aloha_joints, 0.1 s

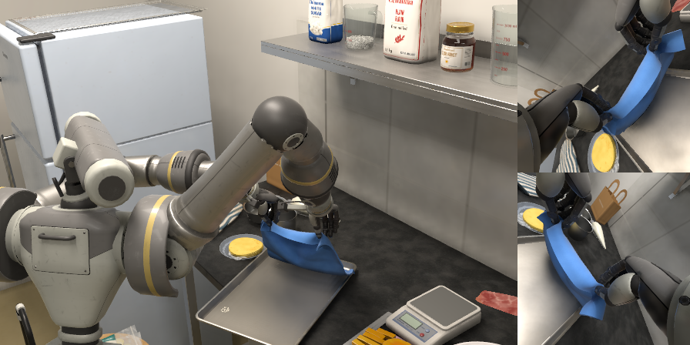R joints 21 142 -39 128 52 -3 72, 473 -445 162, 3 -8 -100, 100 1 3, 0, tips 17 40 101, 20 52 106, 3 44 104, -11 42 102, -23 44 92. L joints 110 -17 -87 83 52 -77 64, 521 -303 160, 10 2 -99, -79 61 -7, 0, tips 17 -41 102, 23 -51 107, 4 -44 104, -10 -40 102, -24 -42 92. Torso joints 195. Camera -757 -597 886, 89 22 -41, 21 -98 -5
[1.921, -0.291, -1.523, 1.448, 0.910, -1.349, 1.123, 0.00, 0.017, -0.041, 0.102, 0.023, -0.051, 0.107, 0.004, -0.044, 0.104, -0.010, -0.040, 0.102, -0.024, -0.042, 0.092, 0.369, 2.477, -0.688, 2.233, 0.906, -0.049, 1.263, 0.00, 0.017, 0.040, 0.101, 0.020, 0.052, 0.106, 0.003, 0.044, 0.104, -0.011, 0.042, 0.102, -0.023, 0.044, 0.092, 0.195]

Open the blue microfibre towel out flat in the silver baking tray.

[1.907, -0.293, -1.519, 1.468, 1.020, -1.405, 1.118, 0.00, 0.017, -0.061, 0.090, 0.016, -0.029, 0.097, 0.004, -0.038, 0.101, -0.010, -0.040, 0.102, -0.024, -0.042, 0.092, 0.285, 2.552, -0.712, 2.267, 0.934, 0.020, 1.279, 0.00, 0.016, 0.060, 0.090, 0.017, 0.031, 0.098, 0.004, 0.039, 0.101, -0.011, 0.042, 0.102, -0.023, 0.043, 0.092, 0.194]
